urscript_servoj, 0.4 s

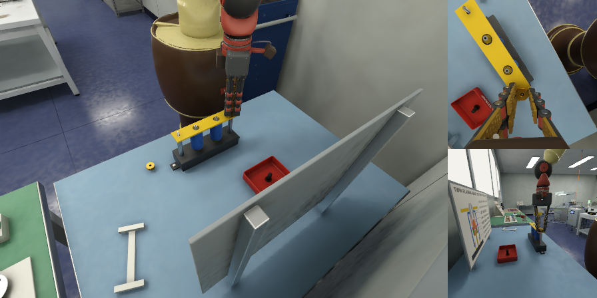R joints 26 2 36 107 0 35 101, 433 -200 968, 0 0 -100, -80 60 0, 23. Torso joints 258. Camera 785 -570 1377, -46 45 -76, 67 74 4
servoj([0.4615, 0.0313, 0.6334, 1.8708, -0.0005, 0.6049, 1.7567])
rq_move(211)
set_torso([0.258])

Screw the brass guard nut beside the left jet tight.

servoj([0.4622, 0.0352, 0.6335, 1.8664, 0.0023, 0.6068, 2.7021])
rq_move(228)
